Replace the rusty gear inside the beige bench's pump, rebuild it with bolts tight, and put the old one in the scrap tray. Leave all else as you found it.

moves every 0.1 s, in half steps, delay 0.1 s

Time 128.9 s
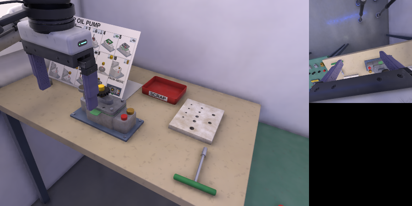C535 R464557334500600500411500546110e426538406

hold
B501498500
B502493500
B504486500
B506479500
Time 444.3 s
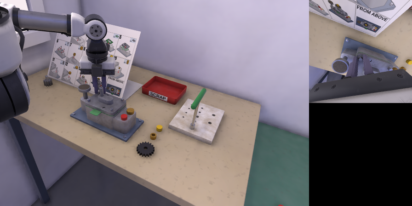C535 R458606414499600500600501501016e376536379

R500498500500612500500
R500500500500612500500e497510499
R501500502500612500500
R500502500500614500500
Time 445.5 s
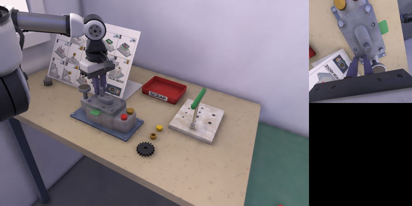C535 R458606415500600500429500430016e375538379

R500500500500612500500
R500500500500612500500e500506500
R500500500500610500500
R500500500500596500500
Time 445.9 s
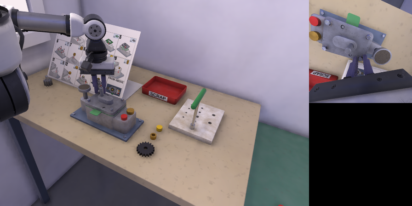C535 R458606415500600500400500502016e375538379

R500500500500574500500
R500500500500542500500
R500500500500516500500
hold
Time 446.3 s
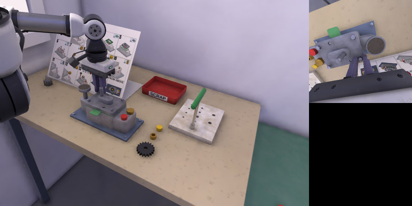C535 R458607415501600500415501552016e375539379

hold
R500500500500500500492
hold
hold
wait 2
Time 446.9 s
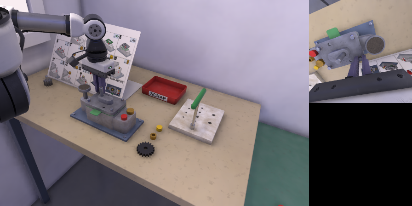C535 R458606415501600500415501553009e375539379

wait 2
R500498500500500500497
R500498500500496500500
R500498500500474500500
R500496500500446500500
R500496500500416500500
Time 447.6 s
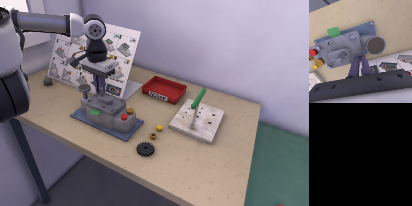C535 R458606415501600500414501551009e375538379

R500496500500398500500e500500500
R502496499500390500500
R502496499500388500500
R502496499500388500500
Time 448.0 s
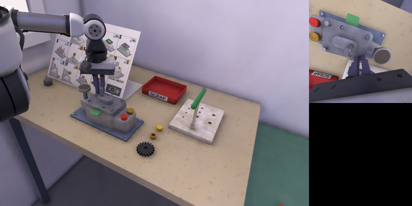C535 R458606415500600500401500483009e375538379

R502496499500388500500
R501496497500388500500e500500500
R501496497500388500500
R502496499501388497500
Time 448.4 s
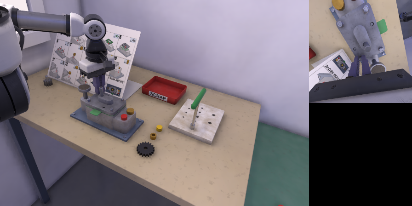C535 R458606415500600500442500418009e375537379

R502496499502386499500
R503496501500386500500
R501496502500388500500
R501496502502388499500e500502500
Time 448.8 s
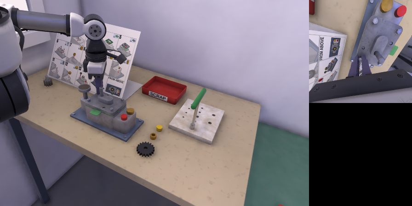C535 R458606414499600501508501400009e376536379

R501496502502388499500
R502498503502386499500
R502498503502386499500
R500498504502388499500
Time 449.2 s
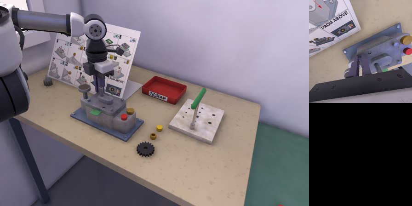C535 R458606414499600500583500444009e376536379

R500496504502388499500
R500496504500386500500
R500496504501386502500e501500502
R500496504501388502500
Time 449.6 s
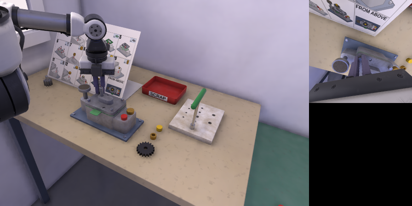C535 R458606414500600499598500520009e376535379

R499496503503388501500
R499496503503388501500
R498496504501390502500
R499498503500404500500
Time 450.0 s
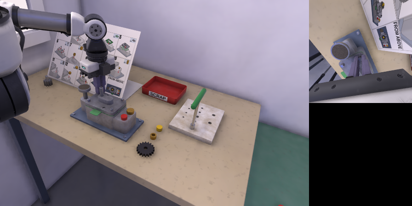C535 R458606414500600500555500583009e376535379

R499498503500424500500
R498498501500456500500
hold
R498498501501498502500
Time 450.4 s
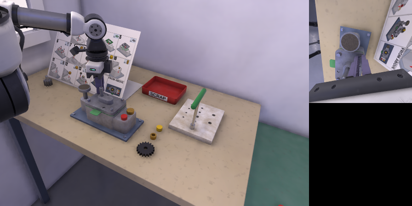C535 R458606414500600499505501600009e376533379

hold
hold
R500500500500500500500
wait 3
R500500500500500500508
hold
hold
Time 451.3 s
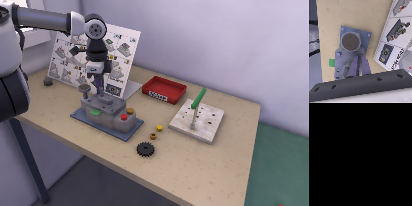C535 R458606414500600500503500600009e376533379

hold
hold
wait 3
R498500501500502500500
R498500501500522500500
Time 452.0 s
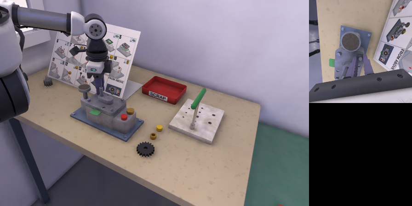C535 R458606414500600500503500600017e376533379

R498500501500548500500
R500500500500578500500
R500500500500598500500
R500500500500610500500
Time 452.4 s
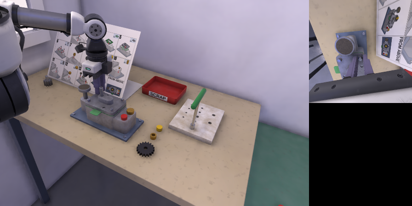C535 R458606414500600500542500591017e376533379

R500500500500612500500
R500500500500612500500
R500500500500612500500e497510499
R500500500500612500500
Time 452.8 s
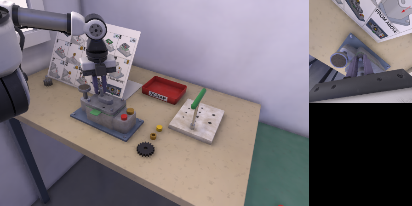C535 R458606414499600500594501535017e376534379

R500502500500612500500
R500500500500614500500
R500500500500614500500
R500500500500612500500
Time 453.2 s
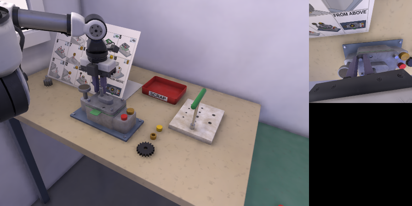C535 R458606414499600500590501457017e376535379

R500500500500612500500
R500500500500612500500e496510498
R500498500500612500500
R500498500500612500500
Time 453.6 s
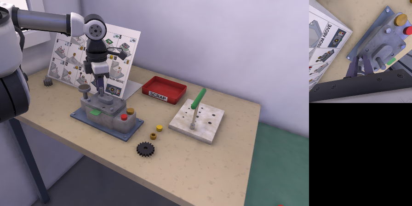C535 R458606415500600501533501406017e376536379

R500498500500614500500
R500502500500614500500
R500502500500612500500
R501502502498612501500
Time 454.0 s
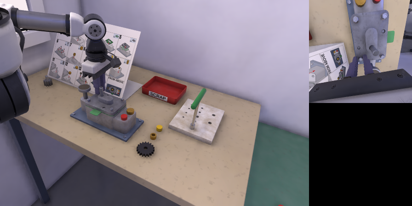C535 R458606415500600501456501410017e375537379

R503500501498612501500
R502500499500612500500
R500500500500612500500e497510499
R498500501500614500500
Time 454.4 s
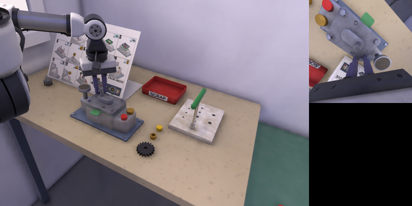C535 R458606415500600500405500468017e376537379

R500500500500612500500
R500500500500598500500
R500500500500580500500
R498500501500550500500
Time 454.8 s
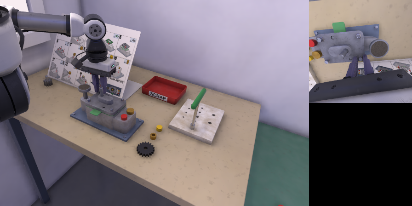C535 R458606415500600500408500540017e375538379

hold
hold
hold
R500500500500500500491
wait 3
